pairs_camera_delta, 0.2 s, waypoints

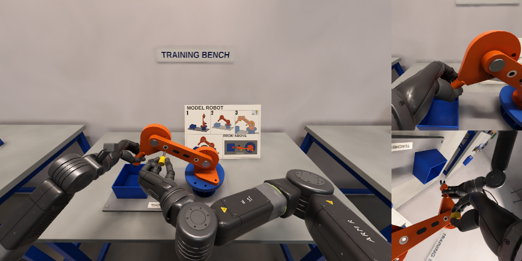R -100 95 428, 1 -55 84, -99 14 10, 11, tips 16 34 124, 23 60 125, 7 61 125, -10 43 55, -22 42 51. L -205 97 545, 55 41 73, 31 71 -63, 15, tips 16 -34 124, 22 -62 125, 5 -66 125, -12 -72 121, -29 -63 109. Base. Head 0 29. Camera 1368, 0 -84 -54

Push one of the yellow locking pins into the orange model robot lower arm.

R: position x=-2 y=-5 z=+6 rotation rx=+1.4 ry=+0.0 rz=-0.1 grip=-11 thumb thumb_x=+0 thumb_y=+24 thumb_z=-10 index index_x=-1 index_y=-10 index_z=-4 middle middle_x=-1 middle_y=-14 middle_z=-7 ring ring_x=+0 ring_y=+0 ring_z=+0 little little_x=+1 little_y=-1 little_z=+1 | L: position x=-1 y=-2 z=+0 rotation rx=-0.3 ry=+0.1 rz=-0.4 grip=-15 thumb thumb_x=+4 thumb_y=-32 thumb_z=-16 index index_x=-1 index_y=+18 index_z=-7 middle middle_x=+0 middle_y=+8 middle_z=-2 ring ring_x=+0 ring_y=+6 ring_z=-2 little little_x=+6 little_y=-1 little_z=+0 | base forward=+0 left=+0 turn_left=+0.0
